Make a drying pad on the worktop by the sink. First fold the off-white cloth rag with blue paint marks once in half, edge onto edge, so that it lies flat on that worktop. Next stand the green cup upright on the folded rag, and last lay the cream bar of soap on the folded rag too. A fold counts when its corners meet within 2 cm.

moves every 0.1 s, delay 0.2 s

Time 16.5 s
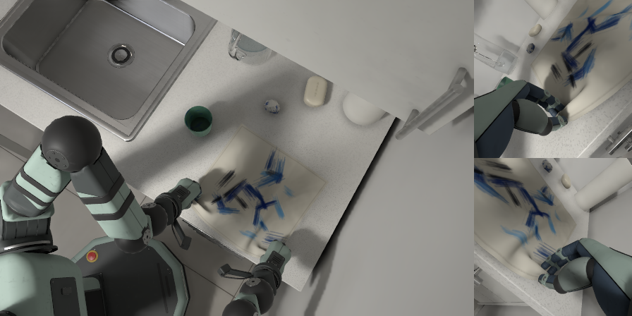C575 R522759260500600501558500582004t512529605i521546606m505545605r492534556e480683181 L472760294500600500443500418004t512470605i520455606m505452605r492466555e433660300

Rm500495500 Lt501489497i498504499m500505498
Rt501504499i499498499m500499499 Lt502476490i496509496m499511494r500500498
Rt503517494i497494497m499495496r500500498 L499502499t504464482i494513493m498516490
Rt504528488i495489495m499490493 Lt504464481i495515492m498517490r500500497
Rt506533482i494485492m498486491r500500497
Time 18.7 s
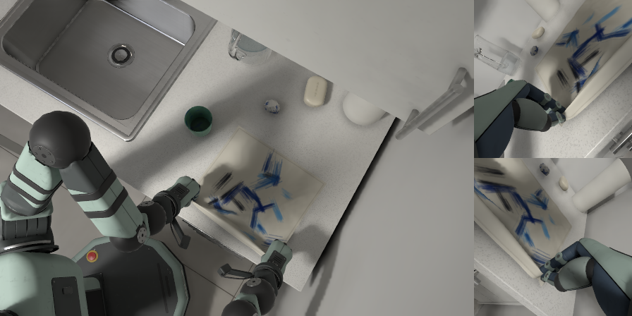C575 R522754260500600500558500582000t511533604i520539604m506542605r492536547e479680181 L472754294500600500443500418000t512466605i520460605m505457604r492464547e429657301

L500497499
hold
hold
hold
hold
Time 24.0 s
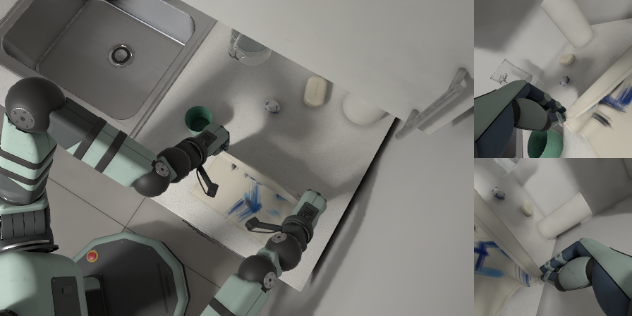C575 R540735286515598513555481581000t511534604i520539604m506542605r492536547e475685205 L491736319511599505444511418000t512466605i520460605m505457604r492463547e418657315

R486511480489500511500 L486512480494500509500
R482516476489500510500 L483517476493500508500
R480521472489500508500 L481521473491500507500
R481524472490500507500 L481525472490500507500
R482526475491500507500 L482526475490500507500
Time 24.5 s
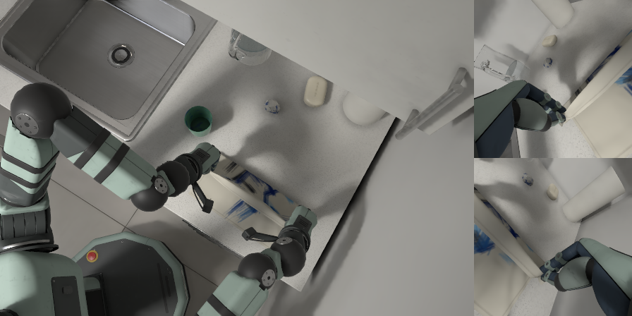C575 R532743273495600492556510582000t511534604i520539604m506542605r492536547e474683204 L482744307495600493444491418000t512466605i520460605m505457604r492463547e420658313

R488523484494500504500e506508496 L489523485494500505500e511512507
R495518493e506511499 L495518494
R498515498499500501500e503509502 L499514499499500500500
R499511500e502508504 L500510500
R499508500 L499508500
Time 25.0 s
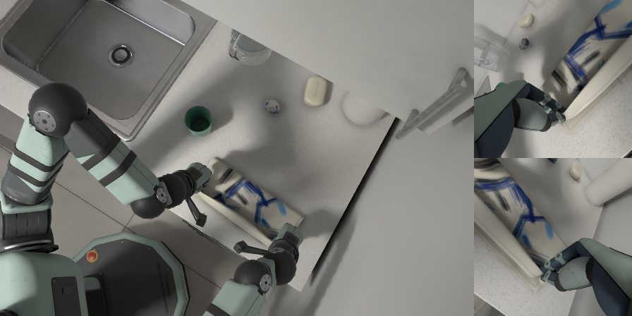C575 R527755266488598483555521581000t511534604i520539604m506542605r492536547e476685201 L477756300488598483445479419000t512466605i520460605m505457604r492463547e425662316

R500506500t506530484 L499507500m499513492
R500503499t504520491i498494497m499494495r500499502 Lt503479490i497507497m499506496r500501502
R499500498t502498499i501511501m500509499r500499504 L500500498t501501498i500490501m500491500r500502505
R498499497t501482501i500521501m500516500r500497506 L498499497t501517500i500481501m501482501r500501506
R497498496t501479501i499522500m499520500r500498506 L497498497t501521500i501478499m501480501r500501505
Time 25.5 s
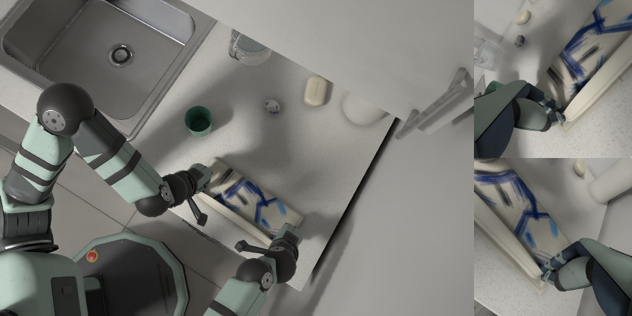C575 R527758267488598483555521581000t511535603i521541605m506545605r492535549e476687202 L477759300489598483445479419000t512465604i519457606m504455604r492465549e427664316

Rr500499505 L498497497t500519501i500484499r500501504
R498498497t500492500i499508500 L498498497t500509500m500494500
R498497497t500498500i500503500m500502501 L498498497t500502500i500498500m500499500
R498497497 L498497497
R498496497 L499495498
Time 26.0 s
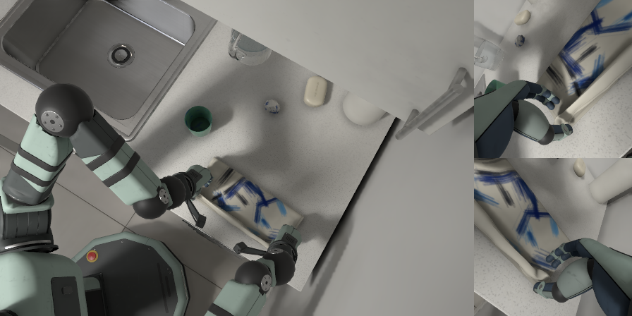C575 R526757266488598483555521581037t512515605i520564605m505564605r492534555e477685201 L476758299489598483445479419037t513485604i520436605m505436605r492466555e426663316

R498493498 L499493499
R499490500 L499491500
R500488501 L500488500
R501485501 L501484501
R500483501 L501483502
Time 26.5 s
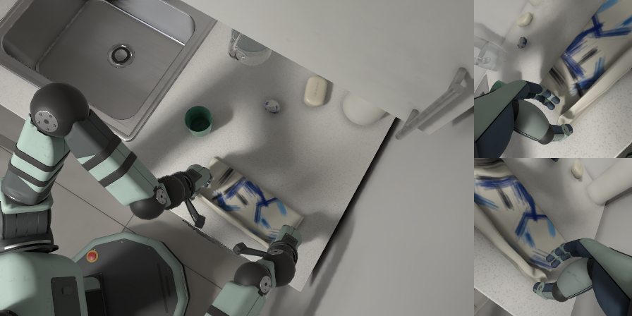C575 R526753266488598483555521581037t512515605i520564605m505564606r492534555e476684201 L477754299489598483445479419036t513485604i520436605m505436605r492466555e424661315

R500489500 L500489501
R499496499 L499496499
hold
hold
R500492499 L499488503
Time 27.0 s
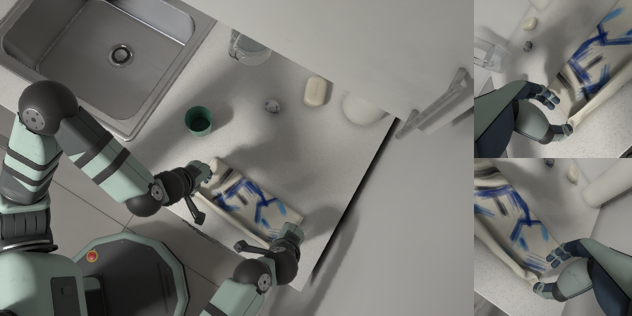C575 R527749266488598483555521581037t512515605i520564605m505564606r492534555e474682202 L477750300489598483445479419036t513485604i520436605m505436605r492466555e422660315

R499483500 L498478509500500499500t500502500i500498500m500498500
R498477499 L495480516498500494500t500505500i500495500m500495500
R496475497 L493486523495500488500t500509500i500491500m500491500
R492477489502500499500 L491490529493501484500t500511500i500490500m500490500
R486480481503500498500 L490492533492501484500t500512500i500489500m500489500e451534548
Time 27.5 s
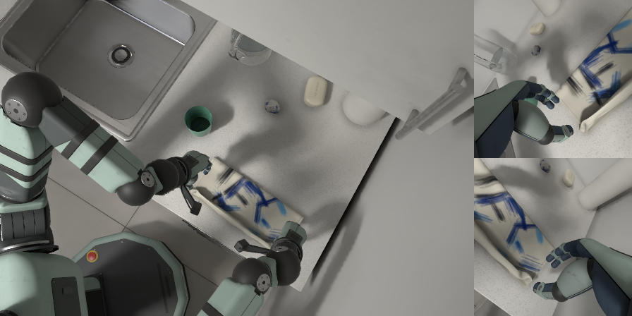C575 R527741266488598483555521581037t512515605i520564605m505564606r492534555e473680203 L476743305495598481444481420042t513488604i520433605m505433605r492466555e415658319

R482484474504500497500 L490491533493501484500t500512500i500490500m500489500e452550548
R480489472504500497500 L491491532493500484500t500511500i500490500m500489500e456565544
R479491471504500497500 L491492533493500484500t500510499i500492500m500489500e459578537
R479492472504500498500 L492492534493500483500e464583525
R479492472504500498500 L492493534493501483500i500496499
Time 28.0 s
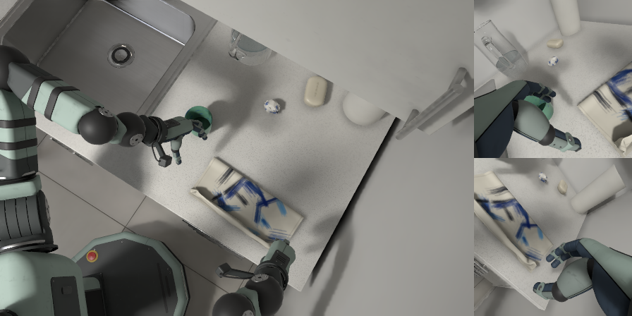C575 R518732253494599490556512582037t512515605i520564605m505564606r492534555e471668180 L472737326527590466437489423080t512507604i520415605m505414605r492466555e384690347

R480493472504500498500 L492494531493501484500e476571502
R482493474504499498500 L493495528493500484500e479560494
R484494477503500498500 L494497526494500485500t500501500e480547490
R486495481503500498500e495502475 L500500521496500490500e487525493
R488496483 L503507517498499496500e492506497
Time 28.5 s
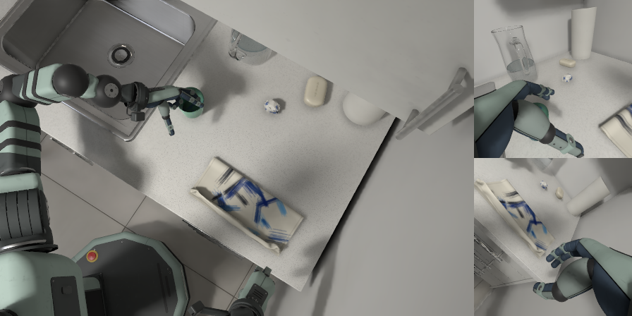C575 R508729240498600497556503583037t512515605i520564605m505564606r492534555e467664159 L469734343552572455435499424081t512510603i520412605m505411605r492466555e370727348

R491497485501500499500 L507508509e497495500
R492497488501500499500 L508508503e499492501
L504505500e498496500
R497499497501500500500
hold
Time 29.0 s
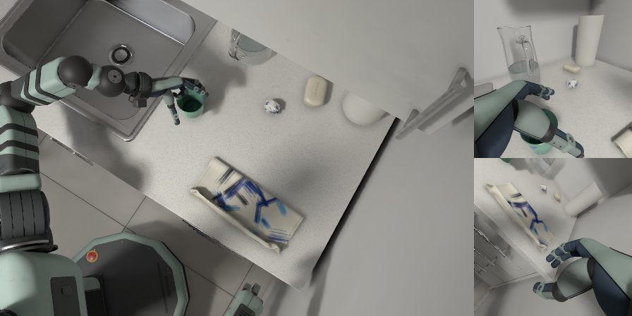C575 R503727234500600500556500583037t512515605i520564605m505564606r492534555e464665150 L472738348554570454435500424081t512511603i520412605m505411605r492466555e368727347

hold
L496500505
L493501513
L489502520500501499500
L488503523
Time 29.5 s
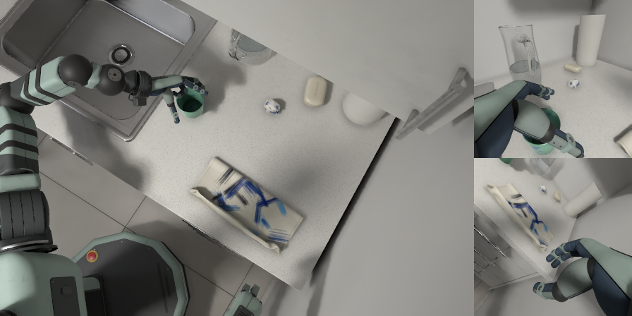C575 R503727234500600501556499583037t512515605i520564605m505564606r492534555e464665149 L471738350555570454436500423081t512511603i520412605m505411605r492466555e367728347

L491508519
L495514512
L500517503
L504518496
L505516494
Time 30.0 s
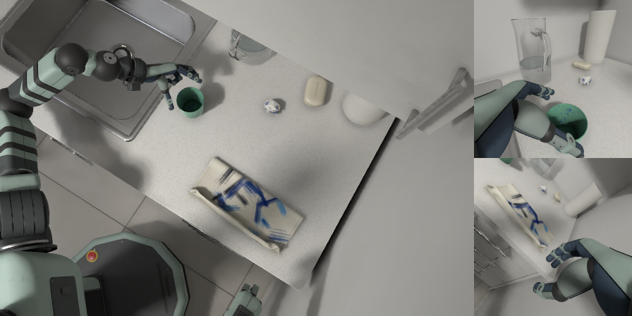C575 R503727234500600500556500583037t512515605i520564605m505564606r492534555e464665149 L467745360555569453435500424081t512511603i520412605m505411605r492466555e364732345

L503513495
L502510496
L502508497
L501504497
hold
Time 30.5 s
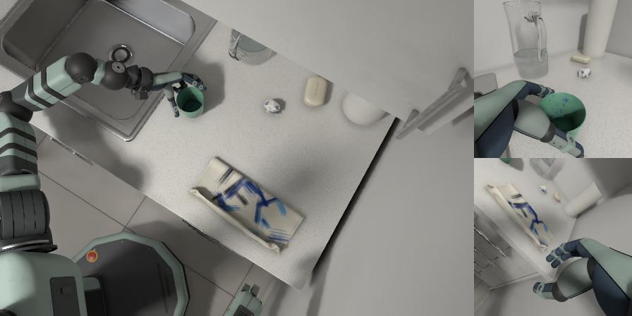C575 R503727234500600500556500583037t512515605i520564605m505564606r492534555e464665149 L469752358555569453435500424081t512511603i520412605m505411605r492466555e363734344

L499499499
Lt500496501i500502500m500502500
Lt500493502i500505501m500505500
Lt500490501i500508500m500508500
Lt500499500i500498499m500510500
Lm500511500
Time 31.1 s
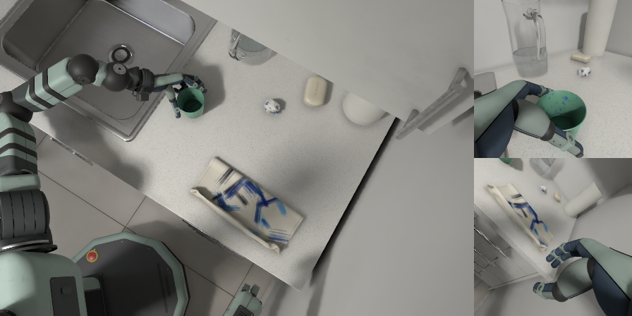C575 R503727234500600500556500583037t512515605i520564605m505564606r492534555e464665149 L469752358555569453435500424081t512509604i520416606m505414605r492466555e363734344

Lt500503500i500497500m499500500
Lt500496501i500505501m500499500r500500499
Lt500499500i500503500m500502500r500500501
Lt500496500i500505500
Lt500494500i500505500m500505500r500500501
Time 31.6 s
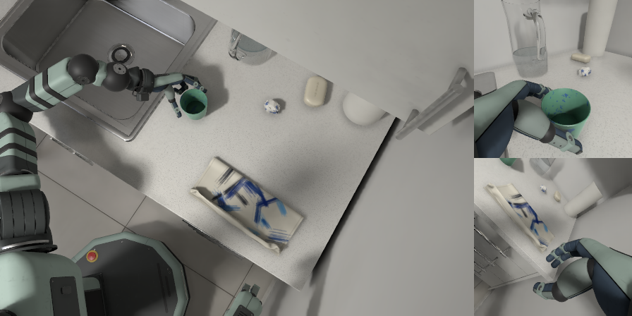C575 R503727234500600500556500583037t512515605i520564605m505564606r492534555e464665149 L469752358555569453435500424073t512505605i520418606m505421605r492466555e363734344

Lt500491500i500509500m500505500
Lt500497500i500499500m500501500
Lt500497501i499500500m500503500r500500499
Lt501492501i499502500m500504499r500500497
Lt501490501i500505500m500506499
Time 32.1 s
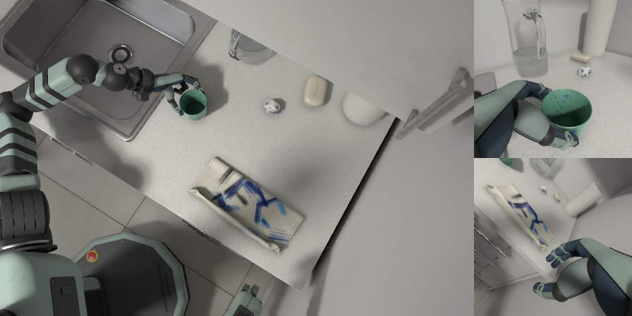C575 R503727234500600500556500583037t512515605i520564605m505564606r492534555e464665149 L469752358555569453435500424063t512499605i520422606m505427605r492466556e363734344

hold
Lt500491500i500504500r500500498
Lm500505500r500500498
Lt500491500r500500498
L499497499t500490500i500505501m500506500r500500498
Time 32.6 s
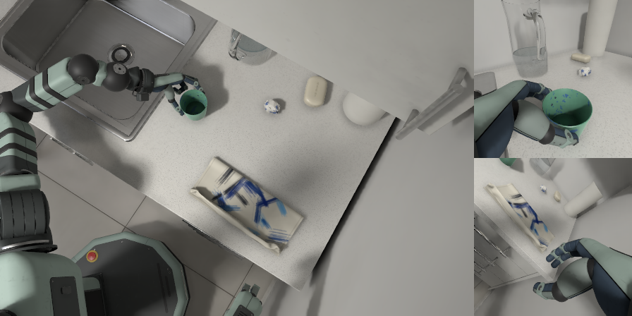C575 R503727234500600500556500583037t512515605i520564605m505564606r492534555e464665149 L469752358555569453435500424059t513497605i520423605m505428605r492466552e363734344

L499490499
L500483497i500505500m500506499r500500498
L503477492
L507475486
L515483474r500499498
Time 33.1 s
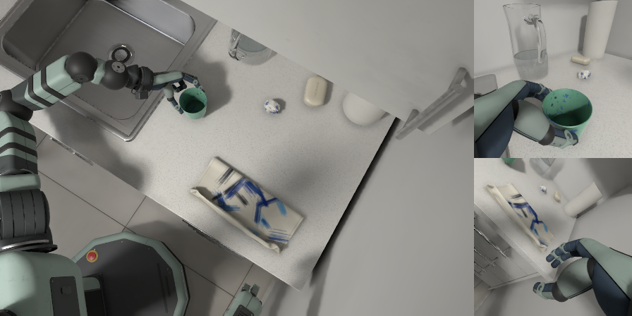C575 R503727234500600500556500583037t512515605i520564605m505564606r492534555e464665149 L470748357555569453435500424059t512498605i520424606m505429605r492466550e365731345

L523492463
L526497459
L527499458
L526499458r500499499
L525499458
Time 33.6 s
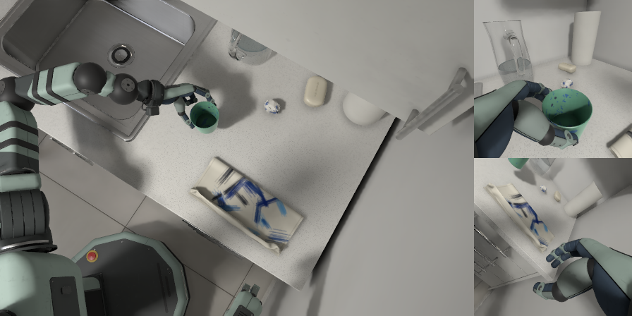C575 R503727234500600500556500583037t512515605i520564605m505564606r492534555e464665149 L481742341555570454435500424059t512498605i520424605m505429605r492465547e373718350

R499499499 L526499458500499500500
L526499458
L526499458
L527499458
L526499459
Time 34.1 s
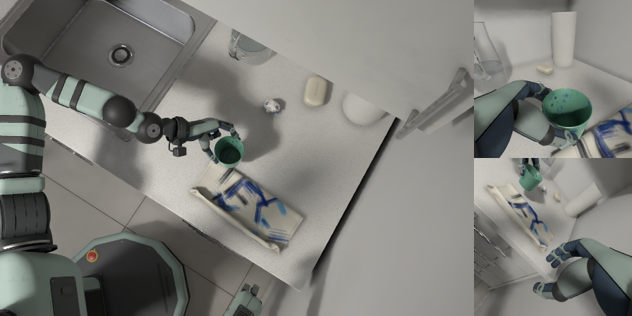C575 R503727234500600500556500583037t512515605i520564605m505564606r492534555e464665149 L496742318555570454436500423059t512498605i520424605m505429605r492464547e395693348

L526498458
L526498457
L526499459e546486468
L526501460e544492467
L523505463
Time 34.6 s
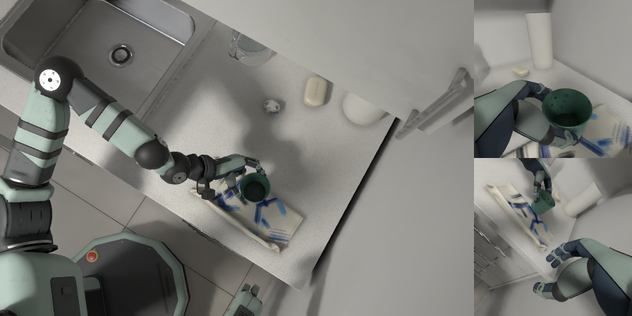C575 R503727234500600500556500583037t512515605i520564605m505564606r492534555e464665149 L510741298555569454435500424059t512498605i520424605m505429605r492464547e417681337

L514514476500500500500
L505521490
L501518498
L499511500
L498507500
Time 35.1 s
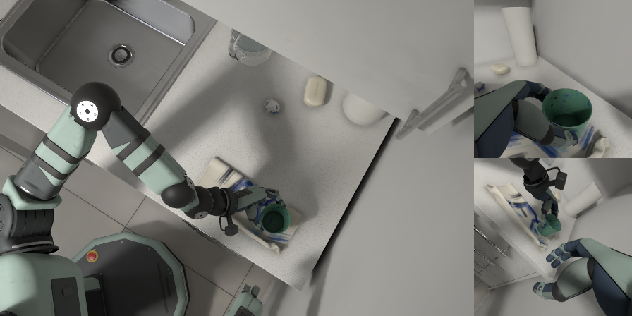C575 R503727233500600501556499583037t512515605i520564605m505564606r492534555e464665149 L521749282555570454436500424059t512498605i520424605m505429605r492464547e435681324

L499504500
L499502500
hold
hold
hold
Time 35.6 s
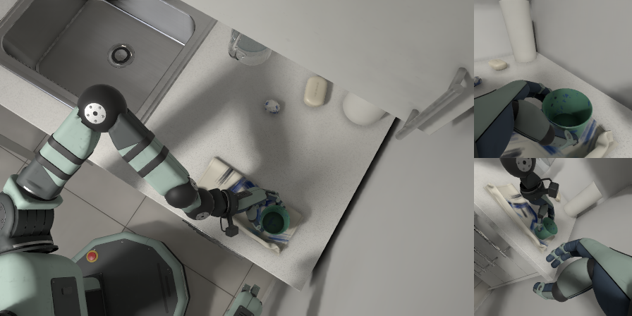C575 R503727233500600501556499583037t512515605i520564605m505564606r492534555e464665149 L521752282555569454435500424059t512498605i520424605m505429605r492464547e436682325

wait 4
Lt501495500i499502500m500503500
Lt500499500i500500501m500501500
Lt500501500i500499500m500499500
Lm500499500
Lt500501501i500499500m500499500
Lt500501500i500498500m500498500
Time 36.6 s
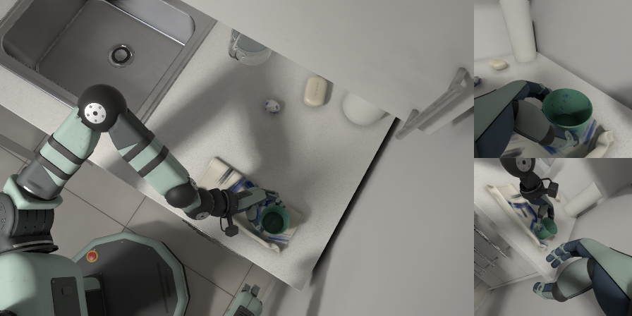C575 R503727233500600501556499583037t512515605i520564605m505564606r492534555e464665149 L521752282555569454435500424061t513499605i520423606m505428605r492464547e436682325

Lt500504500i500495500m500495500
Lt500508499i500494500m500488500r500501504
Lt500509498i500494500m500487500
Lr500501504
Lt500502499i500497499r500501505
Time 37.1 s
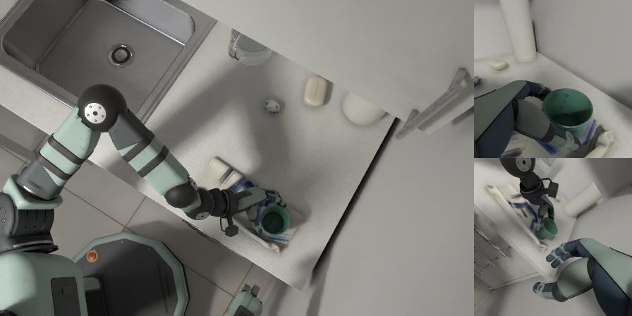C575 R503727234500600501556499583037t512515605i520564605m505564606r492534555e464665149 L521752282555569454435500424078t513507604i520416606m505417606r492465549e436682325

hold
Lm500499500r500500504
Lr500500502
L497495501
L495486503
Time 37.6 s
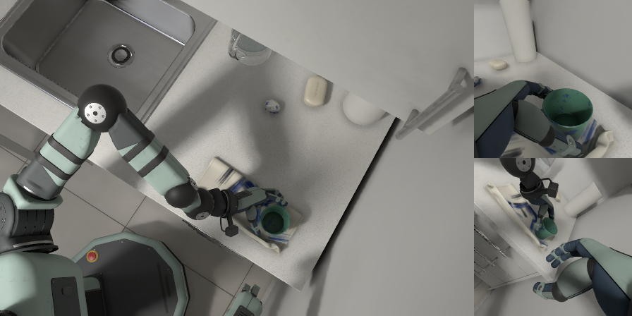C575 R503727234500600501556499583037t512515605i520564605m505564606r492534555e464665149 L521752282555569454435500424081t512509603i520413605m505413605r492466555e436682325

L493478506
L491471508
L492471511502501501500
L496477514506503502500
L500484516511505503500i500499500m500499500
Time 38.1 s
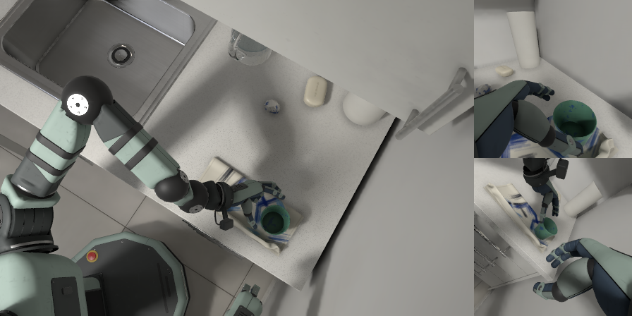C575 R503727234500600501556499583037t512515605i520564605m505564606r492534555e464665149 L518740286554570454435501424081t512509603i520413605m505412605r492466555e428676327

L503490517514507504500t500501500i500498500m500498500
L505493518516508504500
L505495518517508504500t500501500e500498498
L505496518517508505500
L506496519516508505500
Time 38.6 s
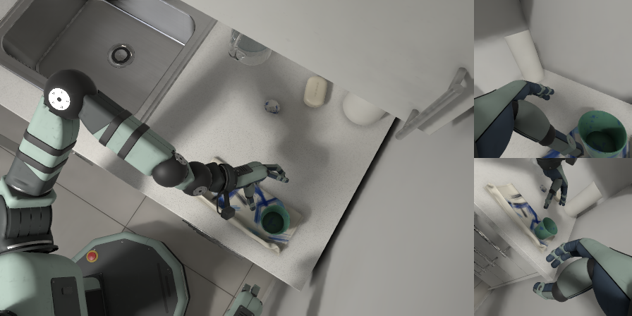C575 R503727234500600501556499583037t512515605i520564605m505564606r492534555e464665149 L519735296544584468425514435081t512510603i520411604m505411605r492466555e424673327

L506496519516508504500
L505497518516508504500
L506496518517508504500
L506497519517508505500
L505497519516508505500
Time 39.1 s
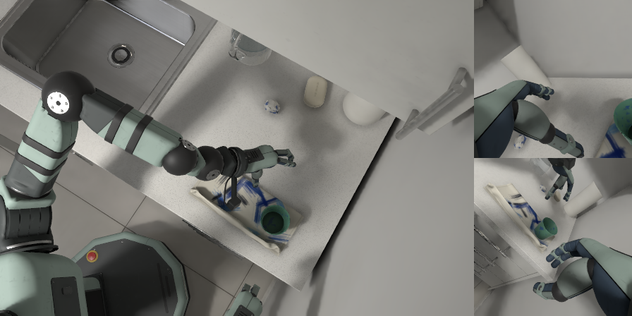C575 R503727234500600500556499583037t512515605i520564605m505564606r492534555e464665149 L523734308532594490415524454081t512510603i520411604m505411605r492466555e425670325

L505497518516508504500
L506497518516508504500
L506497518516507504500
L505498518516507504500
L506499518517508504500
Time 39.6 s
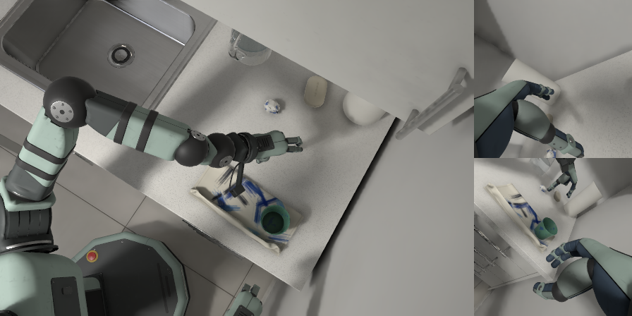C575 R503727234500600501556499583037t512515605i520564605m505564606r492534555e464665149 L526733319523596516407527476081t512510603i520411604m505411605r492466555e427668321

L507499518517508505500
L507500517516508505500
L509502520516508504500
L512504526516508504500
L516507530516508504500
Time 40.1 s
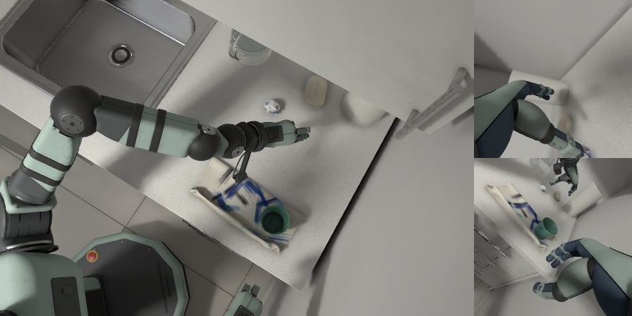C575 R503727233500600501556499583037t512515605i520564605m505564606r492534555e464665149 L530734331519589542402522499081t512510603i520411604m505411605r492466555e431668317

L520510532516508504500
L522512533516508504500
L523514533517508504500
L521513530516508504500
L518511526513507503500
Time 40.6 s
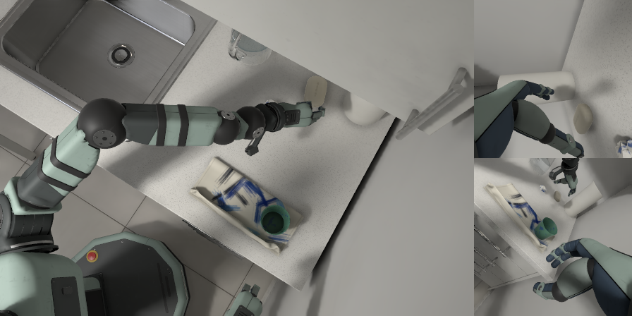C575 R503727234500600501556499583037t512515605i520564605m505564606r492534555e464665149 L540739348520576562402512517081t512510603i520411604m505411605r492466555e440676315

L515509522511505502500
L511507517509504502500
L507504511506503501500
L502501504
hold
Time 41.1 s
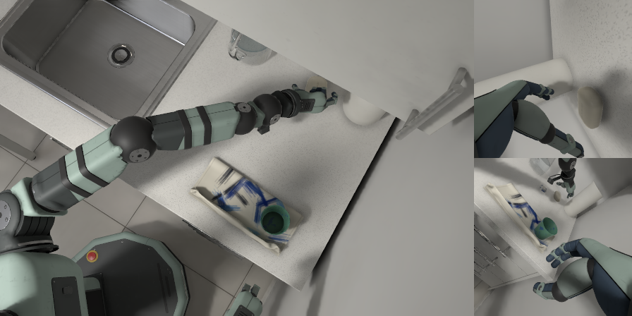C575 R503727234500600501556499583037t512515605i520564605m505564606r492534555e464665149 L550744361523563575404501529081t512510603i520411604m505411605r492466555e450691312

L497499499500500500500
L498499499
hold
hold
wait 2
L497499499
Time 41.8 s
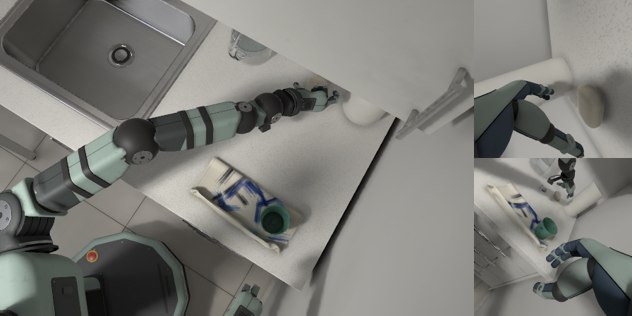C575 R503727234500600501556499583037t512515605i520564605m505564606r492534555e464665149 L550744362523562575404500530081t512510603i520411604m505411605r492466555e450693312

hold
hold
hold
L500505501
L501511503500499500500
L501516504
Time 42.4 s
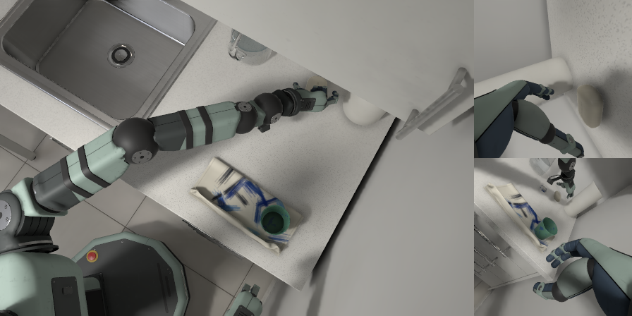C575 R503727234500600501556499583037t512515605i520564605m505564606r492534555e464665149 L550745362523562575404500529081t512510603i520411604m505411605r492466555e451694312

L502517505501499500500
L501517506
L500515505
L499511504
L499509503
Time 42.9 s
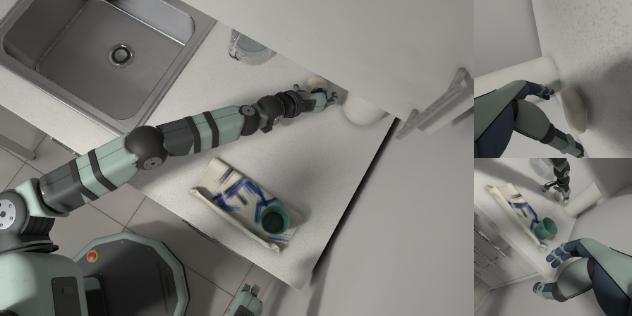C575 R503727234500600501556499583037t512515605i520564605m505564606r492534555e464665149 L552755365522561576404500528081t512510603i520411604m505411605r492466555e453705311

L499507502
L499506501
hold
hold
hold
